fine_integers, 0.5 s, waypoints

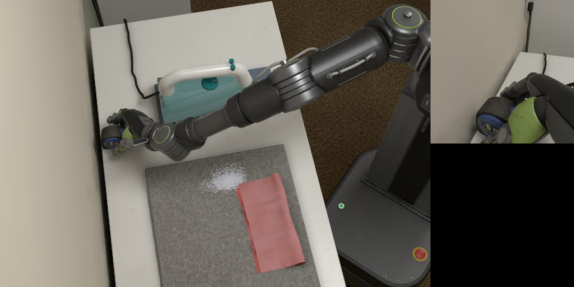R 492 -622 42, 47 -48 -74, -71 -70 0, 65, tips 16 9 113, 25 91 112, 6 91 114, -12 92 111, -28 89 95. Camera 935 32 1459, -35 -28 -89, -58 81 -3
49218,-62224,4180,24907,-10397,9595,6531,1627,929,11326,2482,9071,11240,621,9090,11423,-1154,9178,11112,-2839,8867,9523

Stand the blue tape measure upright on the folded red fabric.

49227,-62212,4146,24910,-10396,9600,2847,1626,2867,11337,2477,7335,11356,617,6854,11432,-1150,6892,11119,-2756,7024,9960
